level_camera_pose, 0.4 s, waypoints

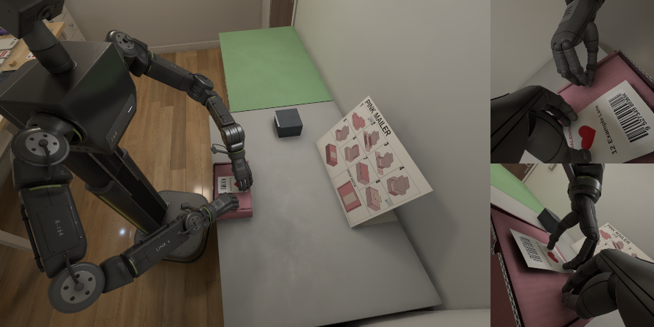R -79 793 357, 30 91 28, 67 -41 62, 0, tips 13 38 102, 18 48 106, 3 48 105, -11 48 102, -23 50 92. L -43 789 439, 1 100 -3, -30 4 95, 39, tips 11 -14 104, 17 -64 105, 4 -65 105, -10 -65 102, -23 -67 92. Base. Camera 867, -2 83 56, 100 3 0
R480698339530591528567459562000t500500500i500500500m500500500r500500500l500500500 L489697360501600497470504595039t500500500i500500500m500500500r500500500l500500500 B500500500

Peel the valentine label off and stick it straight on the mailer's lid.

R481700340530591528567459562013t499484504m500501500 L488699360501600495469505595035t507497500
